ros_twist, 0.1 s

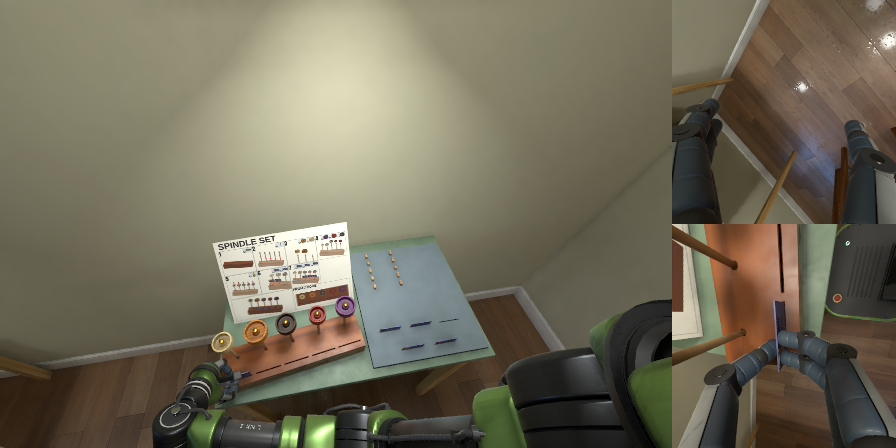R 309 245 894, 23 -19 -95, -96 -18 -20, 0, tips 0 -12 146, 12 2 142, -12 2 142. L 112 749 826, 30 29 -91, -71 -57 -42, 126, tips 0 75 145, 12 -74 147, -12 -74 147. Base. Head -9 49. Camera 109 -8 1716, 65 -10 -75, -15 -99 0

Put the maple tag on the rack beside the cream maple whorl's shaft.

right_twist: {linear: {x: 0.003, y: -0.001, z: -0.010}, angular: {x: 0.00, y: 0.00, z: 0.00}}
right_gripper: {position: 0.000}
right_thumb: {thumb_x: 0.000, thumb_y: 0.000, thumb_z: 0.000}
right_index: {index_x: 0.000, index_y: 0.000, index_z: 0.000}
right_middle: {middle_x: 0.000, middle_y: 0.000, middle_z: 0.000}
left_twist: {linear: {x: 0.000, y: 0.000, z: 0.000}, angular: {x: 0.00, y: 0.00, z: 0.00}}
left_gripper: {position: 0.126}
left_thumb: {thumb_x: 0.000, thumb_y: 0.000, thumb_z: 0.000}
left_index: {index_x: 0.000, index_y: 0.000, index_z: 0.000}
left_middle: {middle_x: 0.000, middle_y: 0.000, middle_z: 0.000}
cmd_vel: {linear: {x: 0.000, y: 0.000}, angular: {z: 0.00}}
head: {pan: 0.00, tilt: 0.00}
